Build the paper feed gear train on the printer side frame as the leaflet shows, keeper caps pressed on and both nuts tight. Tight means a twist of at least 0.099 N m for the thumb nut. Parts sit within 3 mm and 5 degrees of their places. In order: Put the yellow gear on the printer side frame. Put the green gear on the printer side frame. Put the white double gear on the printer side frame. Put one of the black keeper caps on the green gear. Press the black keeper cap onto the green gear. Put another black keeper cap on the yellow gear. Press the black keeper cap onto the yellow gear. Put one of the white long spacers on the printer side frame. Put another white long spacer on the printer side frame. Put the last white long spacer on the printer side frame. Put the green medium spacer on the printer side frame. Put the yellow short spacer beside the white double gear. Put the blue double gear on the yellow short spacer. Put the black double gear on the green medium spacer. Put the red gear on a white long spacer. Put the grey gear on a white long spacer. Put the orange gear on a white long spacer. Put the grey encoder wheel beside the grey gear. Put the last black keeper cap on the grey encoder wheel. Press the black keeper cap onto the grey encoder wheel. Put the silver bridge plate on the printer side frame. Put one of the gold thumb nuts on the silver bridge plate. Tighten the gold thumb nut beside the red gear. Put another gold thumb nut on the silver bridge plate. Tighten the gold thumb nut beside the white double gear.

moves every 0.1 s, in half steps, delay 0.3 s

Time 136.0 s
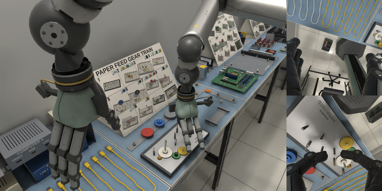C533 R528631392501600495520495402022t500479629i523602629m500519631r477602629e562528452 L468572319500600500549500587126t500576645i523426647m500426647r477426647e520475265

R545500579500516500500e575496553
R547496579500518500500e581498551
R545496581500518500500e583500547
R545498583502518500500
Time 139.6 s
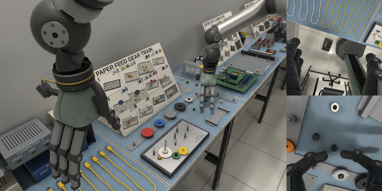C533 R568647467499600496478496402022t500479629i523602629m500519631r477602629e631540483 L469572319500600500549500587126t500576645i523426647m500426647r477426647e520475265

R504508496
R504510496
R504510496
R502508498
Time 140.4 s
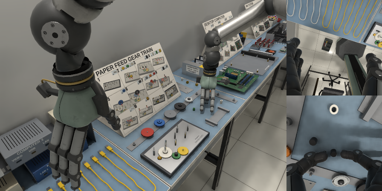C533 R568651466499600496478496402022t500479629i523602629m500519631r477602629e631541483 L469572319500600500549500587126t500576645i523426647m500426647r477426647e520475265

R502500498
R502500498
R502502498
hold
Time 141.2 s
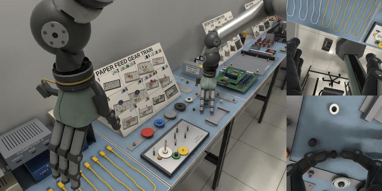C533 R568652466499600496478496402022t500479629i523602629m500519631r477602629e630541483 L469572319500600500549500587126t500576645i523426647m500426647r477426647e520475265

R502500500
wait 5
R502500498
Rt500499501
hold
hold
Rt500502501m500497500
Rt500505501m500494500
Rt500505500
Rm500494499
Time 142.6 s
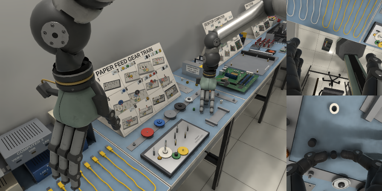C533 R568653466499600496478496402022t500479629i523602629m500519631r477602629e630542483 L469572319500600500549500587126t500576645i523426647m500426647r477426647e520475265

Rt500503500m500494499
Rt500503500m500495499
R500500500t500498500m500499500
Rt500500499i500498502m500497498r500498502
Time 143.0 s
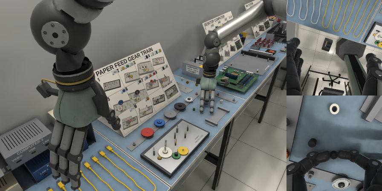C533 R568653466499600496478496402012t500483629i523602629m500513631r477602629e630542483 L469572319500600500549500587126t500576645i523426647m500426647r477426647e520475265

Rt500501499i500495504m500496497r500494505
Ri500494505
Ri500494505m500497499r500494505
R502500498i500494504r500494505
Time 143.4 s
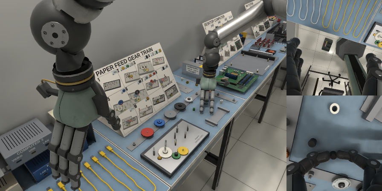C533 R568653466499600496478496402009t500484628i523601631m500511630r477601631e630542483 L469572319500600500549500587126t500576645i523426647m500426647r477426647e520475265

Ri500494504r500493505
Ri500495504r500496503
Rr500498501
Rt500502500m500497499r500497502
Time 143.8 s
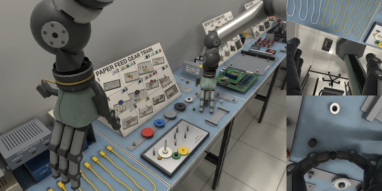C533 R568653466499600496478496402009t500484628i523594635m500510630r477595635e630542483 L469572319500600500549500587126t500576645i523426647m500426647r477426647e520475265

Rm500496498
Rt500503499m500495498r500495504
Rr500494504
Rt500503499i500496503
Ri500495503m500495498r500496502
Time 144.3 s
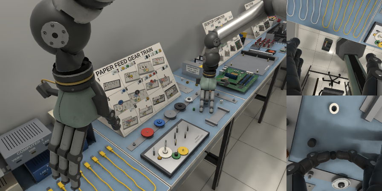C533 R568653466499600495478495402009t500484628i523594637m500510630r477594636e630542483 L469572319500600500549500587126t500576645i523426647m500426647r477426647e520475265

R502500500r500495503
R502498500t500503499i500496502r500493504
R502496500i500494504
R502492500i500493504m500495497r500493504
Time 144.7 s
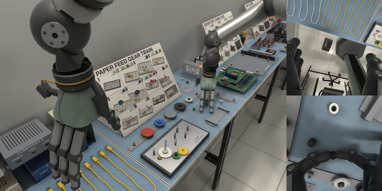C533 R568653466499600495478495402008t500484628i523593637m500510631r477593637e630542483 L469572319500600500549500587126t500576645i523426647m500426647r477426647e520475265

R502490500i500493504r500493504
R502486500r500494503
R502484498t500502499i500498501m500497498r500498501
R500482498i500502499r500503499
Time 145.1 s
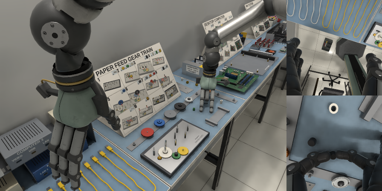C533 R568652466499600495478495402008t500484628i523589639m500510631r477588639e631541483 L469572319500600500549500587126t500576645i523426647m500426647r477426647e520475265

R500482498i500504498r500505497
R502486498i500505497r500505497
R502490498
hold
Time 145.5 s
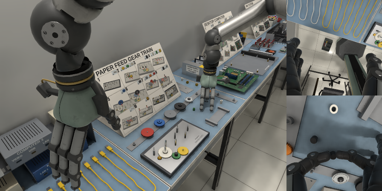C533 R568649466499600496478496402008t500484628i523585642m500510631r477584642e632540483 L469572319500600500549500587126t500576645i523426647m500426647r477426647e520475265

hold
hold
hold
hold
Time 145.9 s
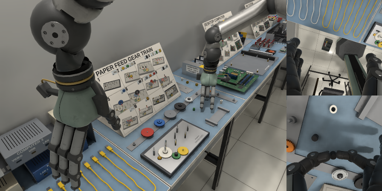C533 R568647466499600496478496402008t500484628i523590639m500510631r477589639e632540482 L469572319500600500549500587126t500576645i523426647m500426647r477426647e520475265

hold
hold
Rt500502500i500501499r500502499
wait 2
R500494498
R500490496
R500488494
R500484492
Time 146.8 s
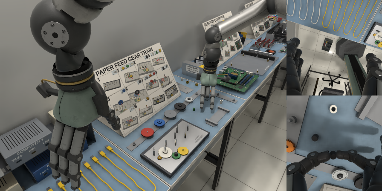C533 R568647466499600496478496402008t500484629i523591638m500510631r477591638e632540482 L469572319500600500549500587126t500576645i523426647m500426647r477426647e520475265

R500476492
R499470490
R497466488
R495464482
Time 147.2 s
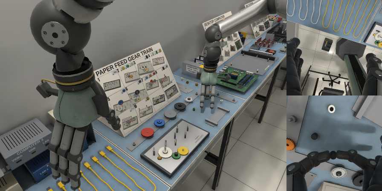C533 R568645465499600496478496402008t500484629i523591638m500510631r477591638e632539482 L469572319500600500549500587126t500576645i523426647m500426647r477426647e520475265

R492462474
R488466467500498500500
R483468459500496500500
R483476453498496500500
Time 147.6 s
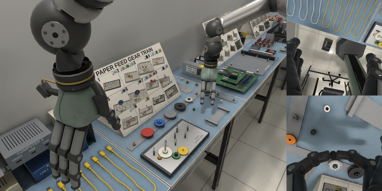C533 R567638463499600496478496402008t500484629i523591638m500510631r477591638e633537482 L469572319500600500549500587126t500576645i523426647m500426647r477426647e520475265

R479486447498496500500
R472494440498496500500
R472500436498494500500
R470500436498492500500e433490492
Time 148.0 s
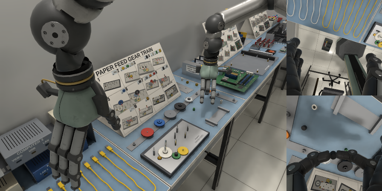C533 R564631455499600496480495402008t500484629i523591638m500510631r477591638e629535482 L469572319500600500549500587126t500576645i523426647m500426647r477426647e520475265

R470498434498492500500
R470494432498492500500
R470496432498492500500
R470498430496492500500
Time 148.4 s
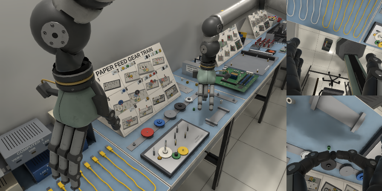C533 R557631442499600494485494401008t500484629i523591638m500510631r477591638e616534482 L469572319500600500549500587126t500576645i523426647m500426647r477426647e520475265

R472500432496492502500
R472498434498492502500e432496472
R474498433498492500500e432494470
R472498432496492500500e434498466
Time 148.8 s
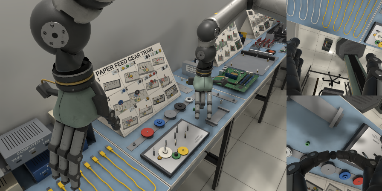C533 R550631427500600493491493401008t500484629i523591638m500510631r477591638e601533478 L469572319500600500549500587126t500576645i523426647m500426647r477426647e520475265

R472498432496492500500
R472500434498492500500
R472500434498494500500
R472500436498494502500
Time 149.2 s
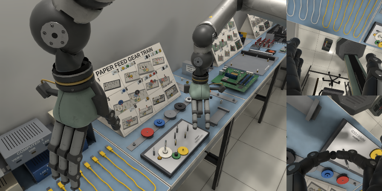C533 R543631412500600491497491400008t500484629i523591638m500510631r477591638e586532472 L469572319500600500549500587126t500576645i523426647m500426647r477426647e520475265

R474500439498496502500
R474502441498496500500
R477502447
R479506453500498502500
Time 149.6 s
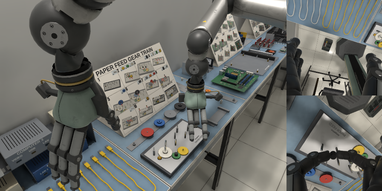C533 R537631398500599490502490401008t500484629i523591638m500510631r477591638e573534464 L469573319500600500549500587126t500576645i523426647m500426647r477426647e520475265

R481512457e466506462
R482520465
R486524475
R493528482
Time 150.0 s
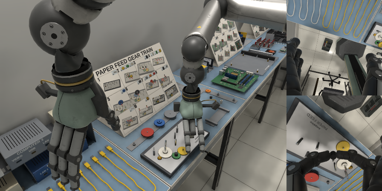C533 R531632385500599489504489401008t500484629i523591638m500510631r477591638e561536453 L469573319500600500549500587126t500576645i523426647m500426647r477426647e520475265

R498528492
R500524496
R500520496
R500514496
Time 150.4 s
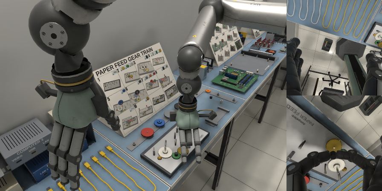C533 R528637380500599489504489401008t500484629i523591638m500510631r477591638e558539449 L468572319500600500549500587126t500576645i523426647m500426647r477426647e521476265

R500510496
hold
R502500500t500502498m500497499
hold
